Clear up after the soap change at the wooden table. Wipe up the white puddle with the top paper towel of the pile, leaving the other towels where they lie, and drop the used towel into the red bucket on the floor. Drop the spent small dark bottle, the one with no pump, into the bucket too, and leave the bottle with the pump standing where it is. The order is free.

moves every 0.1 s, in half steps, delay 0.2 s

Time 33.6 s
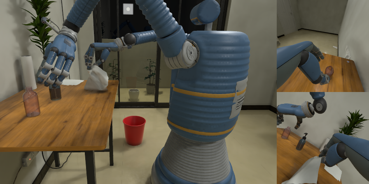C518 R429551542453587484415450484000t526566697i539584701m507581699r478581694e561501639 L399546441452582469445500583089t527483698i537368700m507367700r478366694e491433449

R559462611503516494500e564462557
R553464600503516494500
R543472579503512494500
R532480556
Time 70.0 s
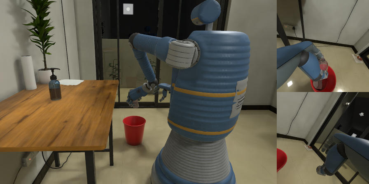C518 R559659712467586538445449566080t526522698i537627700m507628700r478629694e691557676 L498654660499576565595481524048t527463698i537389700m507389700r478394694e501511568

L492628551507518501500e527646504
L495632537506514503500e530652496
L497630523503510503500e537650491
L497626511e541646484
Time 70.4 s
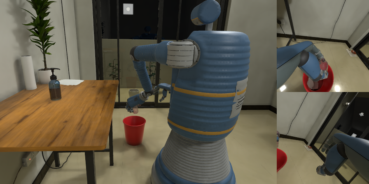C518 R559659712467586538445449566080t526522698i537627700m507628700r478629694e691557676 L497675671508574567597480511048t527463698i537389700m507389700r478394694e503532569

L497604503e541624484
L499578499
L499544496
hold
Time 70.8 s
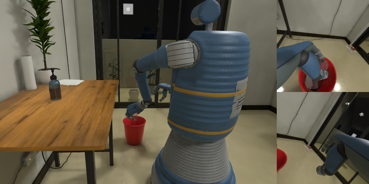C518 R559659712467586538445449566080t526522698i537627700m507628700r478629694e691557676 L497695674510574567598480507048t527463698i537389700m507389700r478394694e508553568

L497502497
hold
hold
hold
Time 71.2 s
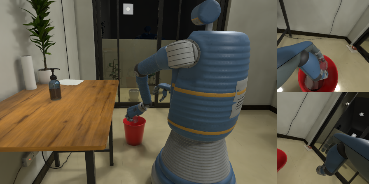C518 R559659712467586538445449566080t526522698i537627700m507628700r478629694e691557676 L497699674509573567598481507048t527463698i537389700m507389700r478394694e510560567

hold
hold
L497496497
hold
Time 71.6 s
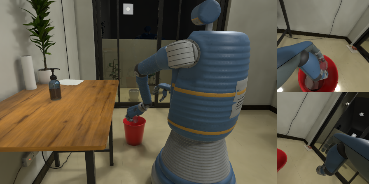C518 R559659712467586538445449566080t526522698i537627700m507628700r478629694e691557676 L497699674509574567598481508048t527463698i537389700m507389700r478394694e511560567

L496496499
hold
L499496499
hold
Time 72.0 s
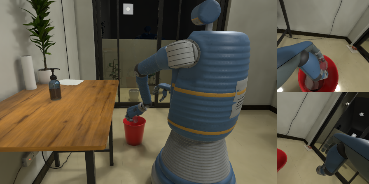C518 R559659712467586538445449566080t526522698i537627700m507628700r478629694e691557676 L497699674509573567598481508048t527463698i537389700m507389700r478394694e511560567

hold
Lt501488498i499508499m500505499
Lt500501500i500501500m500501500
Lt500501500i500498500m500498500r500498500
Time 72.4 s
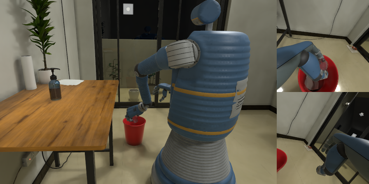C518 R559659712467586538445449566080t526522698i537627700m507628700r478629694e691557676 L496699674509574567598481508048t527463698i537389700m507389700r478394694e511560567

Lt500502500i500497500m500497500r500497500
Lt500503500i500496500m500496500r500495500
Lt500507500i500492500m500492500r500488500
Lt500513500i500487500m500487500r500481500
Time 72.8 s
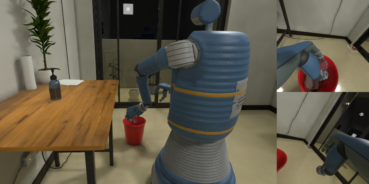C518 R559659712467586538445449566080t526522698i537627700m507628700r478629694e691557676 L496699674509574567598481508053t527465698i537386700m507386700r478392694e511560567

Lt500510500r500485500
Lr500491500
hold
hold
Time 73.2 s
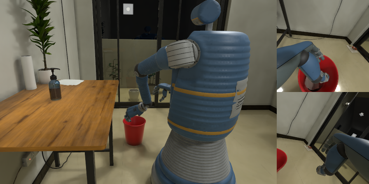C518 R559659712467586538445449566080t526522698i537627700m507628700r478629694e691557676 L496699674509574567598481508077t526477698i537374700m507373700r478374694e511560567

hold
hold
hold
hold
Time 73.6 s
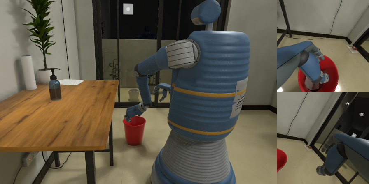C518 R559659712467586538445449566080t526522698i537627700m507628700r478629694e691557676 L496699674509574567598481508079t526477698i537373700m507373700r478372694e511560567

hold
L501484496
L504464493
L507434487e477438509
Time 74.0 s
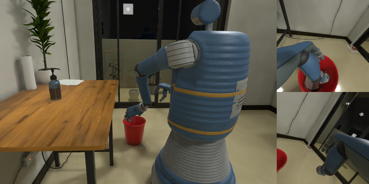C518 R559659712467586538445449566080t526522698i537627700m507628700r478629694e691557676 L496699674509574567598481508079t526477698i537373700m507373700r478372694e511560567

L510408482e469410512
L514390472e460394509
L521382462500502500500e465380507
L529382450e465382502
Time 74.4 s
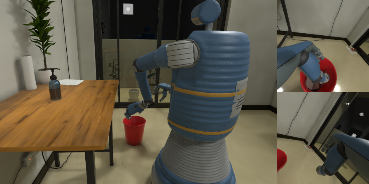C518 R559659712467586538445449566080t526522698i537627700m507628700r478629694e691557676 L497689672508573568598482508079t526477698i537373700m507373700r478372694e508551568

L535386439e473382499
L536396435e473394493
L536406435e479406490
L531420443
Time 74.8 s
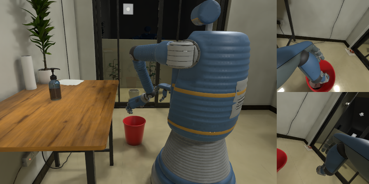C518 R559659712467586538445449566080t526522698i537627700m507628700r478629694e691557676 L502671663508573568598482508079t526477698i537373700m507373700r478372694e502531569

L524438456
L517458472
L510478484
hold
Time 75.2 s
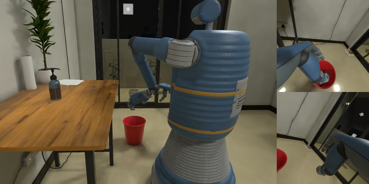C518 R559659712467586538445449566080t526522698i537627700m507628700r478629694e691556676 L506658655508573568598482508079t526477698i537373700m507373700r478372694e499517568

hold
hold
L500496497
hold
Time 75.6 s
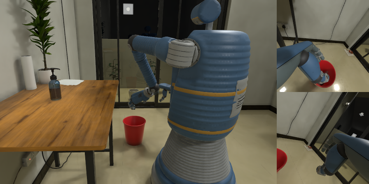C518 R559659712467586538445449566080t526522698i537627700m507628700r478629694e691556676 L507657654509573567598482507079t526477698i537373700m507373700r478372694e499514568

hold
hold
hold
hold
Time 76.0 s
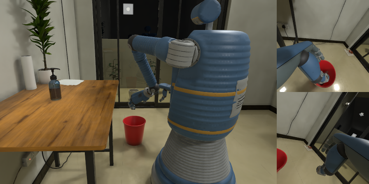C518 R559659712467586538445449566080t526522698i537627700m507628700r478629694e691556676 L507657654509573567598482507079t526477698i537373700m507373700r478372694e499514567

hold
hold
hold
hold
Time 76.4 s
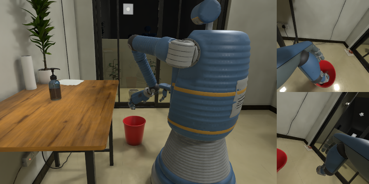C518 R559659712467586538445449566080t526522698i537627700m507628700r478629694e691556676 L507657654509573567598482507079t526477698i537373700m507373700r478372694e499514567

hold
hold
hold
hold
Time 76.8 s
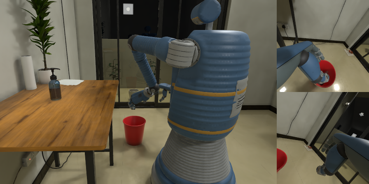C518 R559659712467586538445449566080t526522698i537627700m507628700r478629694e691556676 L507657654509573567598482507079t526477698i537373700m507373700r478372694e499514567

done
